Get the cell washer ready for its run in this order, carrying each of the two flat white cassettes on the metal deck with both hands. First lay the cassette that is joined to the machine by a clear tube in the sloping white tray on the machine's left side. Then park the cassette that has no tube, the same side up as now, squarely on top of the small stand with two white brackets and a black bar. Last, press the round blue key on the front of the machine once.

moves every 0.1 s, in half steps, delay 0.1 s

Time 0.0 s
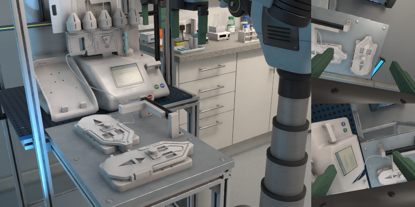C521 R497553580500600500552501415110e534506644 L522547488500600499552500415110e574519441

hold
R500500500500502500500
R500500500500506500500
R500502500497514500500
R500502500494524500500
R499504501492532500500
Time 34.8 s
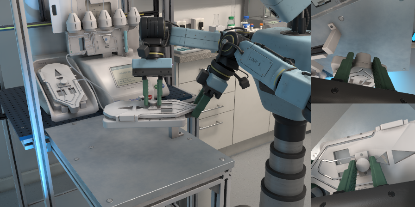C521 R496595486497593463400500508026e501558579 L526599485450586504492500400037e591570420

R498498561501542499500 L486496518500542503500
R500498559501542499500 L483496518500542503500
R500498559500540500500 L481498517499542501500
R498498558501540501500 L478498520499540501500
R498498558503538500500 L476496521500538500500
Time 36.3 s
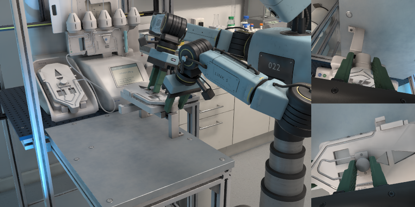C521 R496597524468592480448500585026e505556608 L512601500474587543414500448036e580577430

L499500499
R500502500503498500500 L501504499501498501500
R503504500504498502500 L503508500503498503500
R503506500506498500500 L503510500504498502500
R501506499506498500500 L501512499504498502500
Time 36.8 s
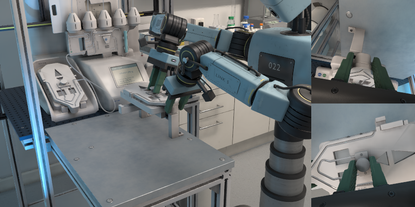C521 R496598524467593481447499585026e505556608 L512602500473586544415500448036e581578429

R500510500 L500514500
R501514501501500501514 L500516500500498500528
R501510501500500500511 L500510500
hold
hold
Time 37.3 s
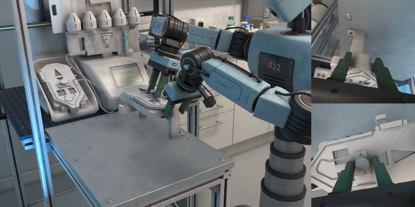C521 R496600524467593483447497585037e504556607 L512605500472585545416501446052e582581429

hold
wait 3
L501500499
hold
hold
hold
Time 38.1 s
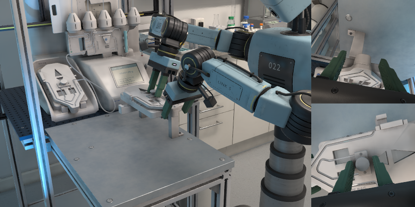C521 R496600524467593483447497585036e504557607 L513605500472585545416500446064e582581428

R507480505501500501504 L506484492e508488490
R515460514503498500500 L514464479501500501503e514476482
R519454536507486499500 L526450469
R519466563514474495489 L536446462500500500504
R512484586520464493500 L546450456
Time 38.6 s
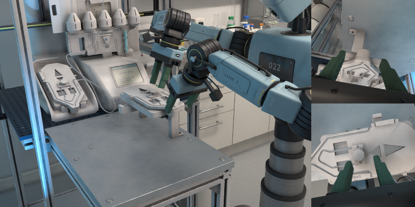C521 R499593529469594484441494581040e506554609 L517598495471584545416500446071e585577425

R509500594525458491478 L554456449500500500506
R508510598527454492500 L558464448
R505512601527452492471 L558466451
R506518602527452492500 L547472463
R509526602527452492485 L534480472
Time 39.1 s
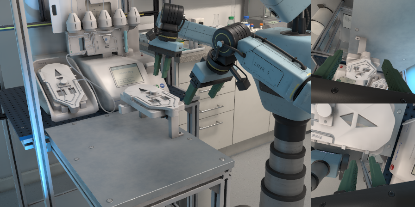C521 R501594555480598496414484548016e513559627 L531587481471585545416499446077e597573415

R509536600527454492500 L518490484
R511542595527456492500 L506496495501502499503
R511546590526460493500
R510548583522462494500 L500500500499500499500
R510546574520464493500
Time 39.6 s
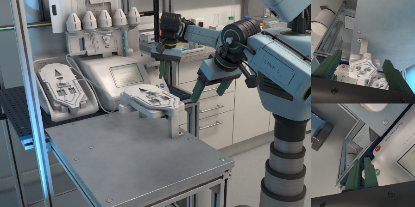C521 R504604580485598512401484506007e526567643 L534585479472585545415500447080e602573412

R509542570519468494493
R508538563517470495500
R507534558516472497500
R506530548514476495500
R504524540513482496500e532516517
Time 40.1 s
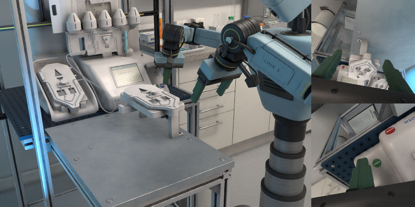C521 R507614598485596523403491476000e539573653 L535585479472585545415500447080e601572412

R502514523507490499500
R502504509
hold
hold
hold
R497502503
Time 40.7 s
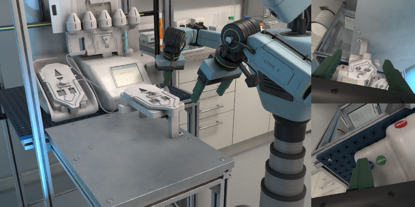C521 R507617602484595526405493469000e544575656 L534585479472585545415500447080e601573412

R495504507
R495508510
R495508507497500500500
R495508507
R495508507
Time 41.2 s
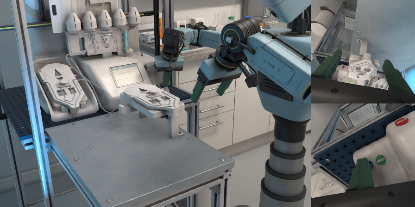C521 R507618603484595526405493469000e545575657 L534585479472585545415500447080e601573412

R495508507
R495508507
R495508507
R495506507
R495508507 L499500501
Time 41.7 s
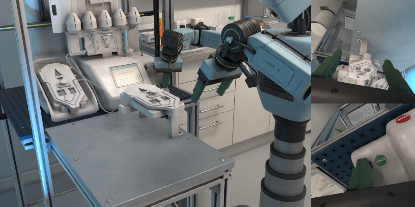C521 R505620605484595525405492469000e547576658 L535585479472585545415500447080e601573412

R499502501
hold
hold
hold
L500500500
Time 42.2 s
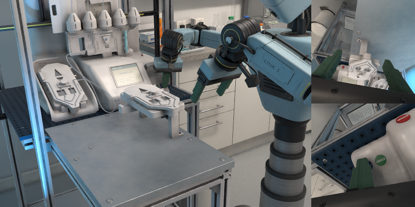C521 R505620605484595525405493469000e547576658 L535585479472585545415500447080e601573412

hold
R500500500
R505492493
R511482485
R515472475
R519464470503500500530
R510452464
